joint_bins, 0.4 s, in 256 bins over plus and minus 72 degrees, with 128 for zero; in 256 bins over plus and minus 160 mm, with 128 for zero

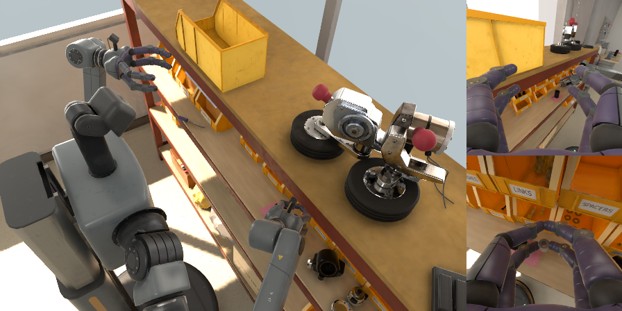R joints -34 67 28 139 -123 47 -72, 545 -211 122, 74 30 -60, 38 -92 1, 0, tips 22 -6 174, 22 7 174, -22 16 175, -22 -18 175. L joints -5 29 70 142 -60 87 -105, 324 280 468, 69 -72 -7, -72 -70 3, 105, tips 22 66 176, 22 -59 176, -22 -59 176, -22 59 176. Torso joints 630. Camera 37 -642 1143, 34 56 -76, 85 -52 0

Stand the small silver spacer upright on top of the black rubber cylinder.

133 146 120 119 165 114 91 0 128 128 128 128 128 128 128 128 128 128 128 128 128 128 128 128 128 128 128 128 128 120 128 128 139 128 128 139 128 128 117 128 128
